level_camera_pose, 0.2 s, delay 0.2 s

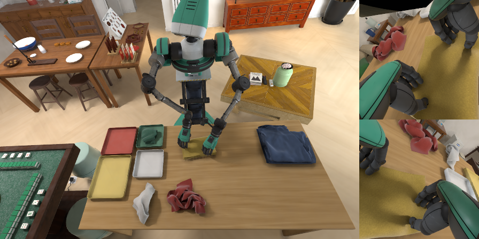R -48 1078 615, 0 100 0, -35 0 -94, 31, tips 16 24 125, 21 70 126, 4 70 125, -13 71 122, -28 73 109. L 89 1078 568, 0 100 0, 65 0 76, 31, tips 14 -24 125, 21 -71 126, 3 -71 126, -12 -70 122, -27 -73 109. Base. Camera 1108, -7 79 61, 100 9 0
R488770404500600500465500406031t500500500i500500500m500500500r500500500l500500500 L522770392500600500565500576031t500500500i500500500m500500500r500500500l500500500 B500500500

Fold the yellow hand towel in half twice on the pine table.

R488770404500600500489500401031i500499500m501501500 L523770401500600501544499590033t501502499i501500499m501500499
